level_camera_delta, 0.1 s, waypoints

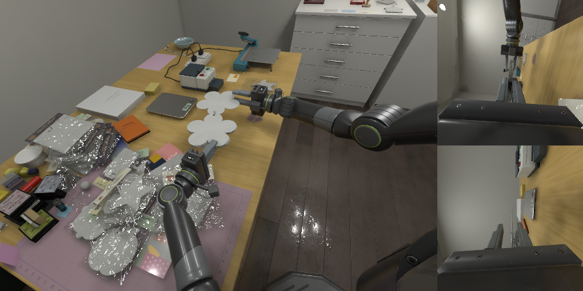R 41 457 698, -87 4 49, 7 100 5, 28. L -45 456 431, 48 -2 87, 5 100 -1, 7. Camera 1352, -5 73 69, 100 6 0

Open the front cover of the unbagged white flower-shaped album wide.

R535500480512499494500 L500499500500499500499
